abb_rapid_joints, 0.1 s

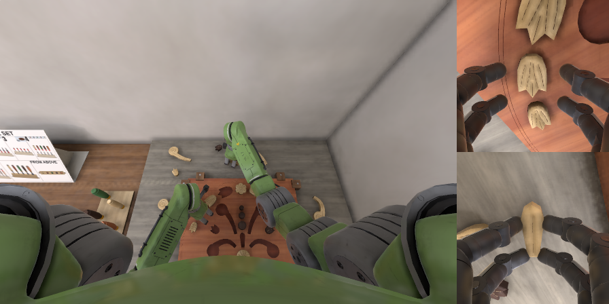R joints -22 7 26 62 142 116 7, 498 -24 49, 1 1 -100, -92 39 0, 15, tips 18 -16 146, 18 16 145, -18 12 144, -18 -11 144. L joints -24 -51 38 110 140 119 -138, 239 126 70, 0 -1 -100, -53 -85 0, 49, tips 19 32 146, 18 -33 146, -18 -34 146, -18 34 146. Torso joints 833. Base. Head 0 60. Camera 98 1 843, 49 0 -87, 0 -100 0
T_ROB_R: MoveAbsJ [-22.4,7.2,25.5,62.1,141.6,115.8,6.6], vmax, fine, tool0;
T_ROB_R: g_MoveTo 15.3;
T_ROB_R: Set_thumb [18.3,-15.5,145.5];
T_ROB_R: Set_index [18.4,15.8,145.4];
T_ROB_R: Set_middle [-18.4,11.6,144.5];
T_ROB_R: Set_ring [-18.4,-11.2,144.5];
T_ROB_L: MoveAbsJ [-24.1,-51.5,38.2,109.8,140.1,118.7,-138.1], vmax, fine, tool0;
T_ROB_L: g_MoveTo 49.5;
T_ROB_L: Set_thumb [18.8,32.4,146.1];
T_ROB_L: Set_index [18.4,-33.1,146.1];
T_ROB_L: Set_middle [-18.4,-34.2,146.4];
T_ROB_L: Set_ring [-18.4,34.3,146.3];
Set_torso [833.0];
Set_base [0.0,0.0,0.0];
Set_head [0.0,60.3];

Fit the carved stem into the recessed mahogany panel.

T_ROB_R: MoveAbsJ [-22.4,6.1,28.8,63.3,138.6,121.2,3.5], vmax, fine, tool0;
T_ROB_R: g_MoveTo 0.8;
T_ROB_R: Set_thumb [18.2,-0.3,138.9];
T_ROB_R: Set_index [18.4,-6.0,135.9];
T_ROB_R: Set_middle [-18.4,-6.3,136.5];
T_ROB_R: Set_ring [-18.4,7.5,135.7];
T_ROB_L: MoveAbsJ [-24.2,-50.2,36.5,111.8,138.5,121.5,-139.6], vmax, fine, tool0;
T_ROB_L: g_MoveTo 50.4;
T_ROB_L: Set_thumb [18.8,32.5,146.0];
T_ROB_L: Set_index [18.4,-34.0,146.0];
T_ROB_L: Set_middle [-18.4,-34.5,146.4];
T_ROB_L: Set_ring [-18.4,33.3,146.3];
